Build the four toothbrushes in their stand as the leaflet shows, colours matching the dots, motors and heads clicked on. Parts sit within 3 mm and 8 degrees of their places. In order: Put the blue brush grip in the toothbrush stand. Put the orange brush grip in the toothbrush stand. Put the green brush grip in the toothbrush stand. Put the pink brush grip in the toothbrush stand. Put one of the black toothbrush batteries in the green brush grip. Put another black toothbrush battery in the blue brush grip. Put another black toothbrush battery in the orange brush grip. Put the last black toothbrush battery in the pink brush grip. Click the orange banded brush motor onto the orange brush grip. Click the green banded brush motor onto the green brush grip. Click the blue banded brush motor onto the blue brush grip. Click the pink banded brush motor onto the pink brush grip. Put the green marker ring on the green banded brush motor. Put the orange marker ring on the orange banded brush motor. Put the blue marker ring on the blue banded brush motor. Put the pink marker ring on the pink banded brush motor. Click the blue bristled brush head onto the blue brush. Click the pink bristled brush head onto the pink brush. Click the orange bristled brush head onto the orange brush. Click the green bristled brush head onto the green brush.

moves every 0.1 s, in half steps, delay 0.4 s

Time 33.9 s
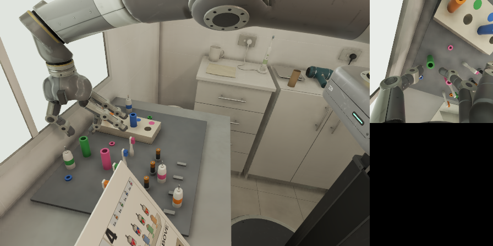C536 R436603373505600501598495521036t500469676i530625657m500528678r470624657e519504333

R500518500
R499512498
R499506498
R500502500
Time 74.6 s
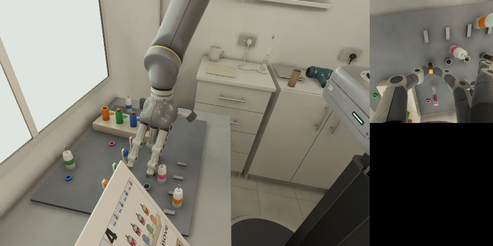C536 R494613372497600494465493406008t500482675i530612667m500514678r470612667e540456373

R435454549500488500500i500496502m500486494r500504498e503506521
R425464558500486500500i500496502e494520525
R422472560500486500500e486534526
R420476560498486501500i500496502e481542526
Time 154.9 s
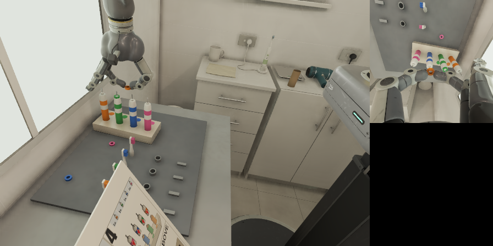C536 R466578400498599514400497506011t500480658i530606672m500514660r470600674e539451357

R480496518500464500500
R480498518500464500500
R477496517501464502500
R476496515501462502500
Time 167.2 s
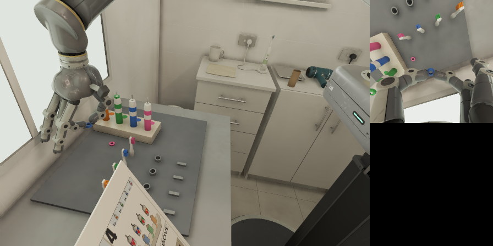C536 R447593373499600500437499422010t500481658i530600674m500514660r470601674e529469362

R549474583501526497500
R546478578501524497500
R539484568500522500500
R529496544500514500500
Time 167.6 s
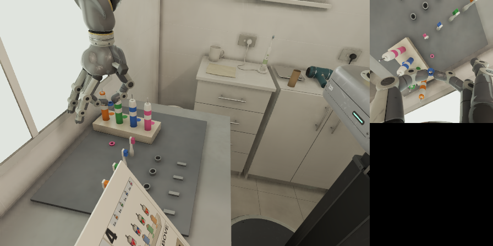C536 R458586391499600500423499436010t500481658i530600674m500514660r470601674e536460368

R515504524502508499500
R504510509
R501512502
hold
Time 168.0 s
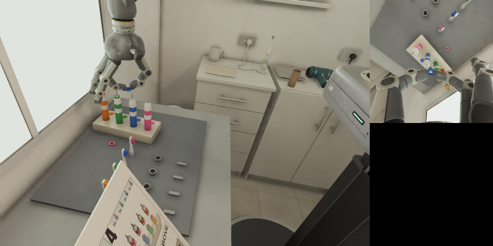C536 R467582405499600500414499449010t500481658i530600674m500514660r470601674e541456374

hold
hold
hold
hold
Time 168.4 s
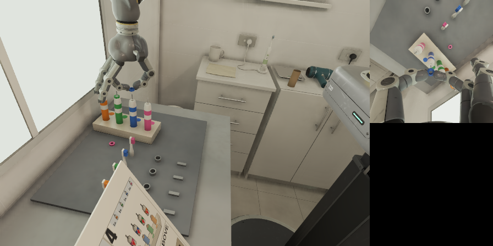C536 R467584406500600500413500451010t500481658i530600674m500514660r470601674e541456374

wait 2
R500506500t500503499m500494497
R500514500
R500520500
R500524500
R500524500
R500520500
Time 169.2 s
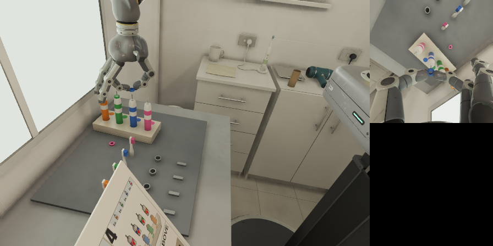C536 R467585406500600501413500450010t500481658i530600674m500514660r470601674e540457374

R500514500
R500510500
R500508500
R500508500498500501500
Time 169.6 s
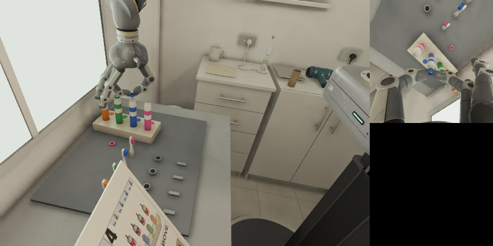C536 R467590406500600500413500450010t500481658i530600674m500514660r470601674e539460375

R500506500
R501504502
R500502500
R500502500
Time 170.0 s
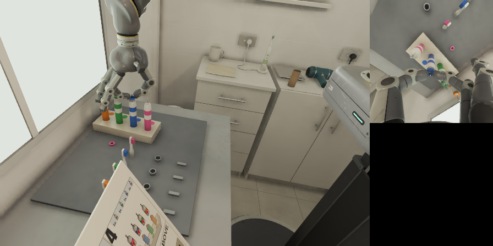C536 R467593406500600500413500450010t500481658i530600674m500514660r470601674e538461376

R500502500
hold
hold
Rt500503499m500496498
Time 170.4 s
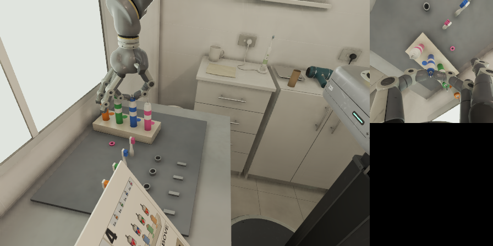C536 R467593406500600500413500450010t500481658i530600674m500514660r470601674e538462376

Rt500501499m500499499
Rt500499500m500501500
Rt500497500m500502500
Rt500496500m500504500
Rt500494500i500509495m500508500r500509495
Rt500496500i500516490r500516490
Ri500516490r500516489
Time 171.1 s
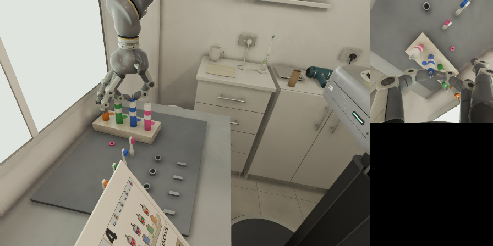C536 R467594406500600500413500450010t500481658i530600674m500514660r470601674e538462376

Ri500515489r500513490
Ri500511492r500510492
Ri500508494r500508494
Rr500505496
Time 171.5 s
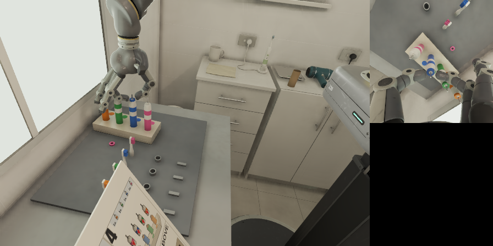C536 R467594406500600500413500450021t500476658i530607670m500520660r470608670e538462376

R500496500i500501499
R499480498
R496464495503502501500t500501499i500502498r500502498
R488458483505504502500
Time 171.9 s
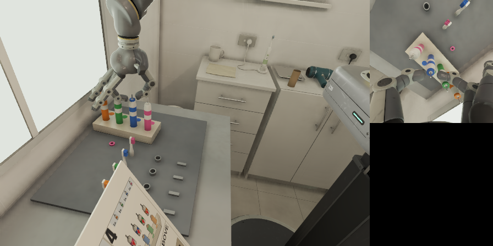C536 R467594406500600500413499450024t500475658i530624658m500522660r470624658e538462376

R480464470507508506500
R468484458510512508500
R460508450513514509500
R458536446513514509500
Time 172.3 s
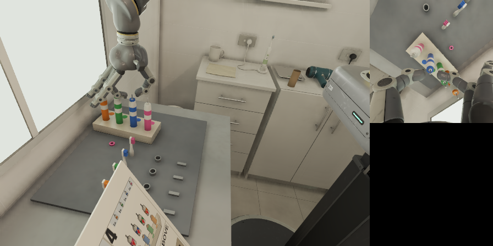C536 R466588406499600501413499451024t500475658i530622659m500522660r470623659e539458373

R458562446513512509500
R467582456512510508500
R477592469510508507500
R488594483506504504500
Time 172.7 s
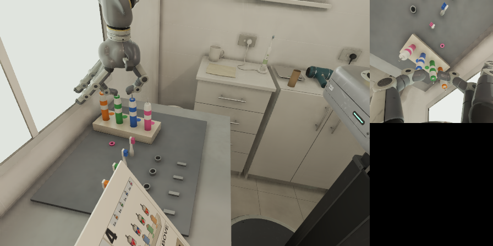C536 R460586398494600508409498458024t500475658i530623659m500522660r470623659e537456365

R495588494
R497568499501500502500
R500546500
R502526499
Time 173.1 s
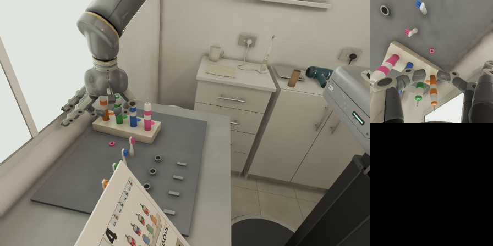C536 R452605388490598517406496466024t500475658i530623659m500522660r470623659e527471354

R503514501
R501508502
hold
R500500500
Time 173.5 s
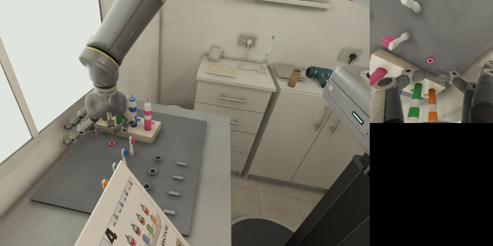C536 R452618387490598518406496467024t500475658i530623659m500522660r470623659e524479354

hold
R500500500
R500508500
R500518500
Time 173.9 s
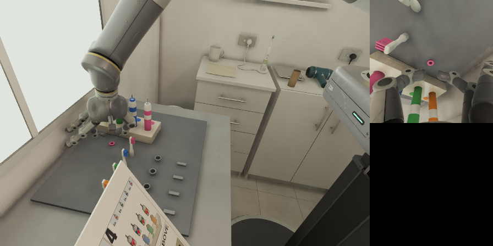C536 R452619388489598518406496467024t500475658i530623659m500522660r470623659e524480354

R500524500
R499526498
R500526500
R500522500
R500516500
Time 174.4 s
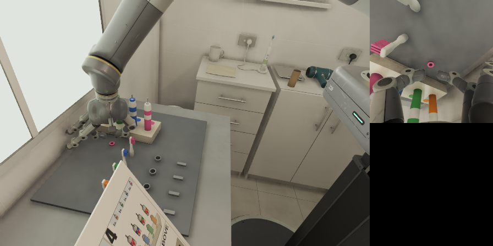C536 R452622388490598518406496467024t500475658i530623659m500522660r470623659e523481354

R500512500
R500506500
R500504500
hold
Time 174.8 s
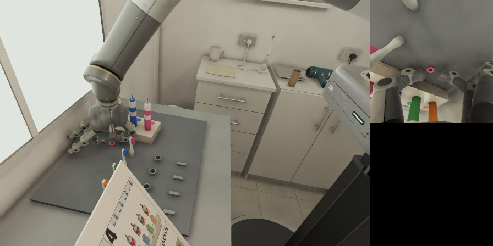C536 R452627388490598518406496467024t500475658i530623659m500522660r470623659e522486354

hold
hold
Rt500505500i500502498m500495500r500502498
hold
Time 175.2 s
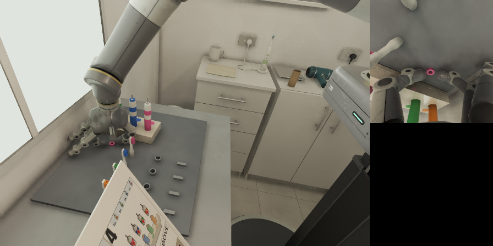C536 R452629387489598518406496467024t500475658i530623659m500522660r470623659e521487354

Rm500495500
Rt500503500m500495500
Rt500503500m500495500
Rt500503500m500495500
Rt500504500m500495500
Rt500500499m500498499
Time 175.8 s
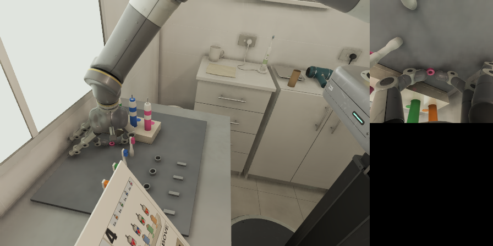C536 R452629387489598518406496467015t500480658i530622660m500518660r470622659e521487354

Rt500502498i500500499m500496497r500499500
Ri500496503m500495497r500496504
R500490500t500504498i500494505m500494497r500493505
R502474499i500495504r500494504
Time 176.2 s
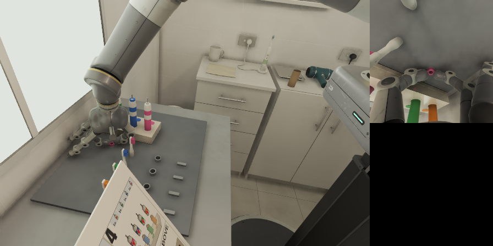C536 R452629387489598518406496467010t500481659i530622660m500514661r470622659e521487354

R503450501i500497502r500494504
R501424502i500498502r500492505
R506404504500498500500r500492505
R517396508500496500500i500501499r500492505
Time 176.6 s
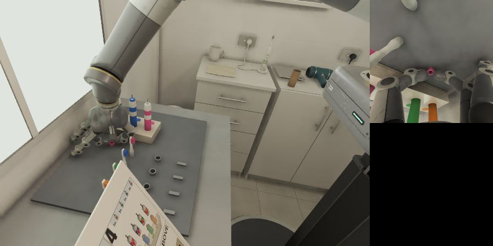C536 R452626387489598518406496467010t500481658i530614666m500514660r470615665e522485354

R530398517500492500500i500499500r500492504
R542404525499488498500i500497502r500494503
R556414532499484498500i500496503
R568426539501480497500i500495503
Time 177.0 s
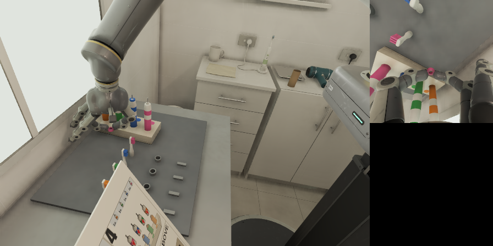C536 R453610388488598518406495465010t500481658i530611668m500514660r470607670e526474354

R576442542501478497500i500498501
R579460543499478498500
R568480539499480498500i500499500
R545496528499486498500
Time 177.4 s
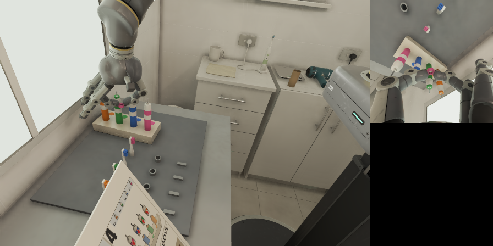C536 R465588395486598517412495454010t500481658i530608670m500514660r470601673e541450359

R523508512i500497502
R508512503i500496502
R501510502
hold
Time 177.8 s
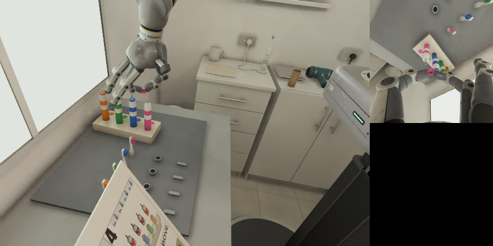C536 R480582403484598515419495441010t500481658i530605671m500514660r470601673e551441367

hold
hold
hold
hold
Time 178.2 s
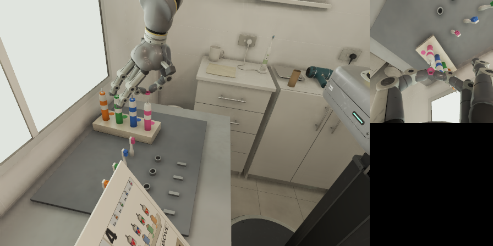C536 R481584403484598514419496441010t500481658i530601673m500514660r470601673e551442368

hold
R502506499
R501514497
R501520497
R500522500
R503524501
R500520500
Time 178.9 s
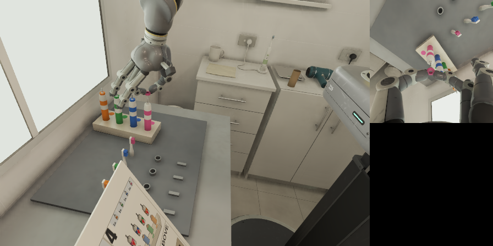C536 R481586403484598514419496441010t500481658i530601673m500514660r470601673e550442368

R500514500
R500512500
R502510499
R500506500
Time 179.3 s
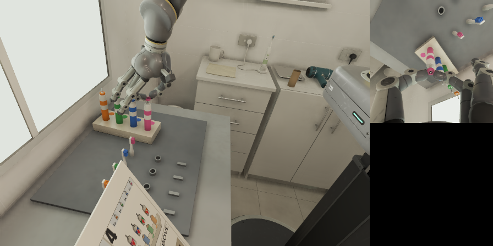C536 R481590403485598514419496441010t500481658i530601673m500514660r470601673e548445369

R500504500
R500504500
R500504500
R500504500
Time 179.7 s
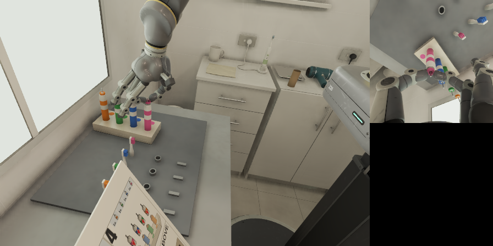C536 R481592403485598514419496441010t500481658i530601673m500514660r470601673e547446369

hold
hold
hold
Rt500501502m500497501r500501500
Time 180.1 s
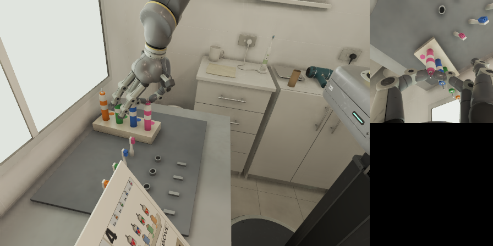C536 R481593403484598514419496441010t500481658i530601673m500514660r470601673e546447369

Rt500487513i500507496m500514513r500507496
Rt500458522i500516490m500544521r500516490
Rt500437518i500516490m500564518r500519487
Rt500442508i500516489m500562506r500518487
Rt500460497i500511491m500538497
Rt500479495m500518495
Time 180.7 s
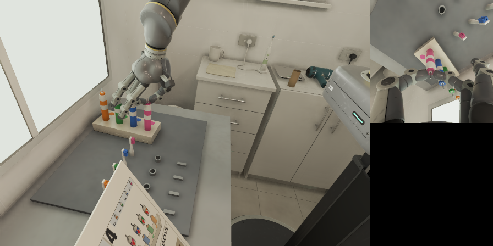C536 R481593403484598514419496441020t500476665i530604672m500519668r470604672e546447369

Rt500490497
Rt500498499m500503499
R500492500t500506499m500492500
R500478500t500511499m500488500
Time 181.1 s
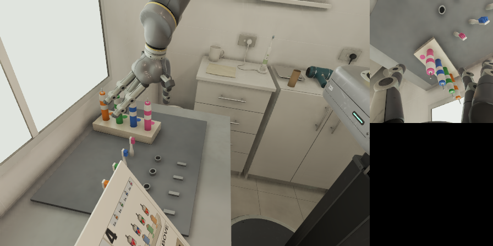C536 R481594403484598514419496441143t500417679i530621660m500584681r470623658e546447369

R500462500t500509499m500488500
R501452497t500509499m500490499
R498456490499506498500t500508500m500489500
R493470479497512497500t500507500m500489500
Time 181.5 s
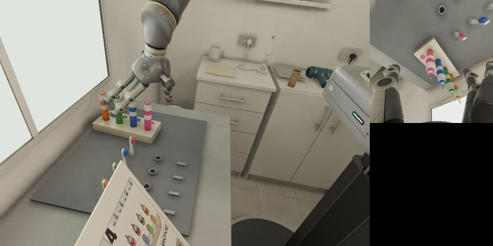C536 R481593403484598514419496441152t500411677i530624657m500589678r470624657e547447369

R490484469497516497500t500506500m500488500e495494469
R490494463497520497500t500507500m500488500e489500466
R490502458495524498500t500507500m500488500e486506469
R490508458494524496500t500508499m500488500
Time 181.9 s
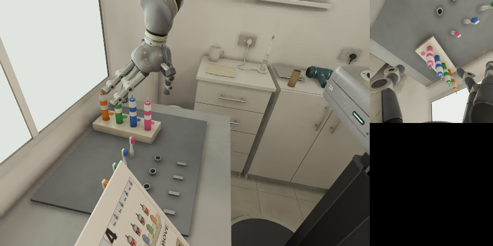C536 R481584402485598514418496443126t500423676i530624657m500573678r470624657e551441367

R489512457494524496500t500508499m500488500
R489514457495524498500t500509500m500488500
R489516457493524499500t500509500m500488500
R489518457493524499500t500510500m500488500
